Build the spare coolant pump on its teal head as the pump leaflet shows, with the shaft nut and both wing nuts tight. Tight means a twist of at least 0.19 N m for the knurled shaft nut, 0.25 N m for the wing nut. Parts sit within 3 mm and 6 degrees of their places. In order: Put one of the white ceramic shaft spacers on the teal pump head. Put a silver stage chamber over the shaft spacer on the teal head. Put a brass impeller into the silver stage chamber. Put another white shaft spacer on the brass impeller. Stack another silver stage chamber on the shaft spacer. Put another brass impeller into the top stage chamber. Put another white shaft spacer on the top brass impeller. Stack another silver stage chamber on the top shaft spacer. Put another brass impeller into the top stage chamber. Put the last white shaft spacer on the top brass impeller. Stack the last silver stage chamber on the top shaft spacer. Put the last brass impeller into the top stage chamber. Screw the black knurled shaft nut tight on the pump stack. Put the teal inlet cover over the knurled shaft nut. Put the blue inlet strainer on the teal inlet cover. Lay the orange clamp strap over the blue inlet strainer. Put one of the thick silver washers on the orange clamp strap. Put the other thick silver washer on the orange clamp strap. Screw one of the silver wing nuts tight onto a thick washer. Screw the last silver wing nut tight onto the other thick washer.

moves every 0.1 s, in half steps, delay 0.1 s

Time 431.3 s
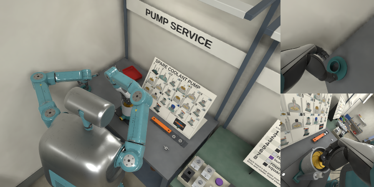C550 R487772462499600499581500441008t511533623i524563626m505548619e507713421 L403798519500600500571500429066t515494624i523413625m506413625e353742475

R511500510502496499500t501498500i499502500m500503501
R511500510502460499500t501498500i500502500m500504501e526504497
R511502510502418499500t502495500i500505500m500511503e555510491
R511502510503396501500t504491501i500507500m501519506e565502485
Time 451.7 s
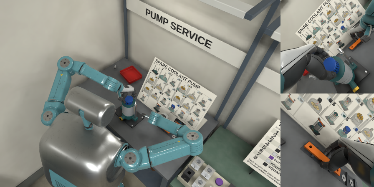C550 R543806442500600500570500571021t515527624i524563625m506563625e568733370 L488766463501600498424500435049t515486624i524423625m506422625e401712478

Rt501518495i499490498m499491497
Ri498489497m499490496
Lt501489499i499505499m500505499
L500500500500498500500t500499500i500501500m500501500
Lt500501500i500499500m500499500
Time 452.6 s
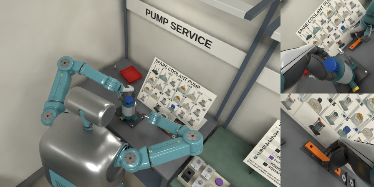C550 R543806442500600500570500571019t515528624i523562625m506562625e568733370 L488766463501600498424500435053t515489625i524421625m507420625e401712478

R500476500 L494442506500498500500e484470488
R492458507 L487440517500496500500t500503500
R484440521 L475450533500494500500
R473428537 L462468550501492502500
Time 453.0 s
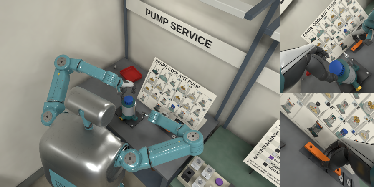C550 R542801442500600501570500571019t515528624i523562625m506562625e568731370 L487756465501600498425500434066t515495625i524413625m507413625e399707476

R462422550e474452547 L453484562501492502500
R455422554e468448556 L446500571501492502500
R451424554 L440514579500490500500
R445428548 L438524585503488501500
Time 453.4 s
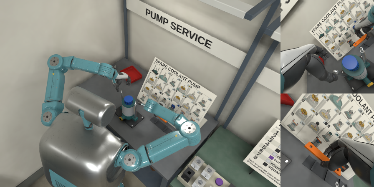C550 R535785452500600500570500571019t515528624i523562625m506562625e563721378 L478751477501600499429500430066t515494625i524413625m507413625e388709477

R438428541 L438528585503488501500e438530504
R430430531 L439530582501490502500e444526500
R424432524 L439532582501490502500
R420434517 L440536579501488502500
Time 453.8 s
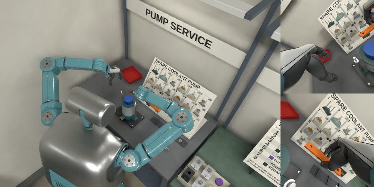C550 R522770461500600500570500571019t515528624i523562625m506562625e554713389 L465757495501600499434500424066t515494625i524413625m507413625e375715478

R417436509 L445540572500490500500
R416442503 L459538556502492499500
R412446500 L475534536
R416460498e440468528 L488522516501498502500
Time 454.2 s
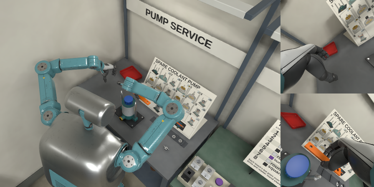C550 R504757463500600500570500571019t515528624i523562625m506562625e543704397 L454765510500600500440500420066t515494625i524413625m507413625e366722478

R427480498e445476525 L496510505
R448500498e460486519 L500502500
R469516499e481502516
R487520501e494508510
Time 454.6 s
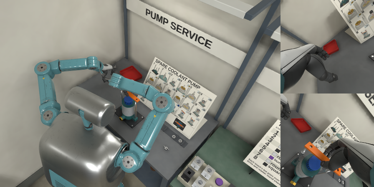C550 R489752463500600500570499571019t515528624i523562625m506562625e531699403 L452768512500600500441500420066t515494625i524413625m507413625e365724478

hold
hold
hold
hold
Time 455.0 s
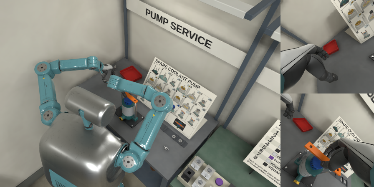C550 R487754463500600500570500571019t515528624i523562625m506562625e531700404 L452768512500600500441500420066t515494625i524413625m507413625e365724478

hold
R503502501501498502500
R504504502
R504508502503498501500t501518494i499491497m500492497
R503512501503498501500
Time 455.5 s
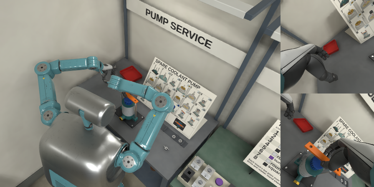C550 R488755463499600501570500572019t515528624i523562625m506562625e531701404 L452768512500600500441500420066t515494625i524413625m507413625e365724478

R502514499
R500516500
R500518500
R500518500
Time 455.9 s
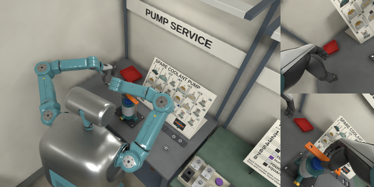C550 R488758463499600502569499572019t515529624i523562625m506562625e533702404 L452768512500600500441500420066t515494625i524413625m507413625e365724478

R500516500
R500514500
hold
R500502500
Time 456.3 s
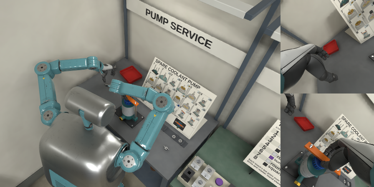C550 R488762463499600502569499572019t515529624i523562625m506562625e533704405 L452768512500600500441500420066t515494625i524413625m507413625e365724478

hold
hold
Rt500509498i499495499m500495499
R500500500500502500500t499500500i500499500m500499500
R500500500500500500500t500499500i500501500m500501500
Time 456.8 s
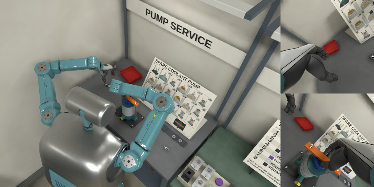C550 R488762463499600502569499572020t515528624i523563626m506563626e533704405 L452768512500600500441500420066t515494625i524413625m507413625e365724478

R500498500t500499500i500502500m500502500
R500488500500498500500t500499500i500502500m500502500
R500476500t500498500i500503500m500503500
R500472500t500496500i500506500m500506500
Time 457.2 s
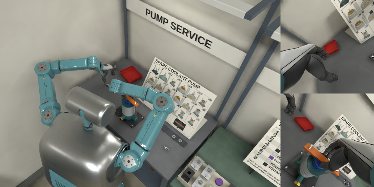C550 R488760463499600502569499573024t514526624i524565626m506565626e533703405 L452768512500600500441500420066t515494625i524413625m507413625e365724478

R500474500m500505499
R500484500t501498500
hold
Rm500501500
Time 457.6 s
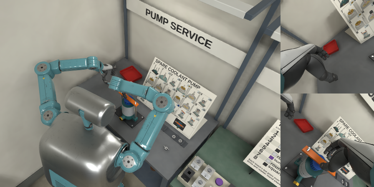C550 R488756463499600502569499573033t515523624i524571626m506570625e533701404 L452768512500600500441500420066t515494625i524413625m507413625e365724478

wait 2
Rt500499500i500502500m500499500
Rt500492502i499511502m499492496
Rt500480502i496523501m499476477
Rt500472500i494527499m499476462
Rt500474497i494523496m502486462
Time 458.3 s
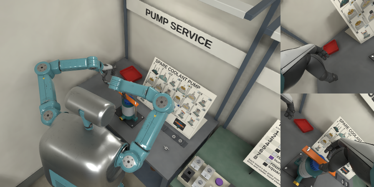C550 R488756463499600502569499573042t515514626i522583628m504559617e533701404 L452768512500600500441500420066t515494625i524413625m507413625e365724478

Ri495512497m501496477
Rm500498490
Rm500499494
Ri500501500
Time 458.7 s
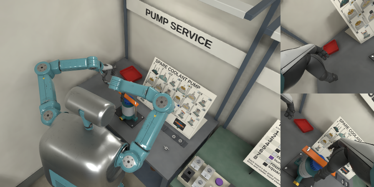C550 R488756463499600502569499573071t515489623i515605624m506544579e533701404 L452768512500600500441500420066t515494625i524413625m507413625e365724478

hold
hold
R505488497t500507501i500497501
R516480491t500513501i500493501
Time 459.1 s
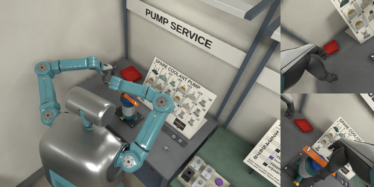C550 R488756463499600502569499573071t515488623i515605624m506543575e533701404 L452768512500600500441500420066t515494625i524413625m507413625e365724478

R536486479t500514500i500488501
R555500468501500502500t500512495i500490500
R574518459502502503500t500512489i500494498
R584532453502502503500t501512484i500493490e576522435
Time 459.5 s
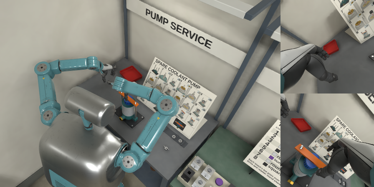C550 R495753459499600503569499573048t515504623i515591626m506543575e539701398 L452768512500600500441500420066t515494625i524413625m507413625e365724478

R588542449t500505491i500489482e574528429
R588546449501500502500t500504493i500490484e571536424
R586550450502500503500t500504497i500500503m500500499
R585554451502500503500t500501497i500502501
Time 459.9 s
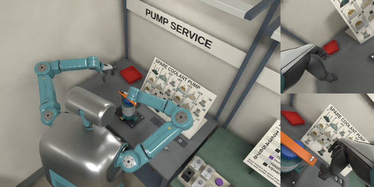C550 R513761449497600504569499572031t516515609i516578610m506543575e555707383 L452768512500600500441500420066t515494625i524413625m507413625e365724478

R586556452502502503500t500500501i501497496
R586556452t500504501i502490491m500500497
R583556452501502502500t500500499i500499497m501500500
R583558452502500503500t500499499m500500501
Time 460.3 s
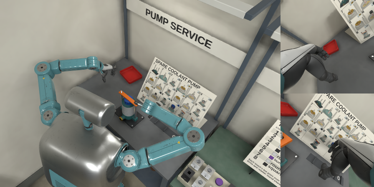C550 R531773439494600506570500572027t516517608i517575608m506543573e567720364 L452768512500600500441500420066t515494625i524413625m507413625e365724478

R581562453504500502500t500498499
R579566454i500501500
R574570457501502502500
R569574460502502503500
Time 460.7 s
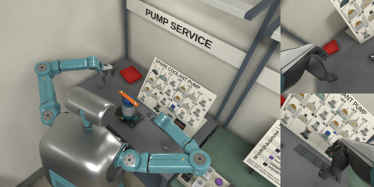C550 R548786429492599508570500572029t516517607i516577608m506543574e570733342 L452768512500600500441500420066t515494625i524413625m507413625e365724478

R557574467
R545570474503500501500
R526556485
R512540493
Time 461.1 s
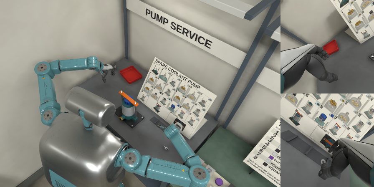C550 R561802421490599509570500571029t516517607i516577608m506543574e568741330 L452768512500600500441500420066t515494625i524413625m507413625e365724478

R503522498
hold
hold
hold
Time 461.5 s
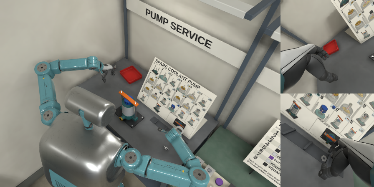C550 R562807420491599510570500571029t516517607i516577608m506543574e568742329 L452768512500600500441500420066t515494625i524413625m507413625e365724478

hold
R499508503501500502500t501505500i501495500
R500516504
R499522503i500495500
R500522500t500503500i500495500
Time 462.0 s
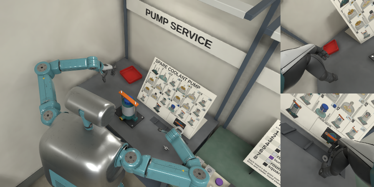C550 R562809421490599510570500571023t517521607i517573608m506543574e568743330 L452768512500600500441500420066t515494625i524413625m507413625e365724478

R500514500i500495500
R500506500i501495500
Rt500503500i500495500
Rt501503499i501495500
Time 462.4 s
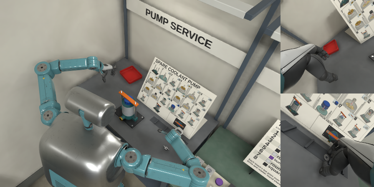C550 R562812421490599510570500571017t517523607i517567608m506543574e568743331 L452768512500600500441500420066t515494625i524413625m507413625e365724478

Rt501504499i501495500
Rt500499499i500495500
Ri500495501
Ri500496500
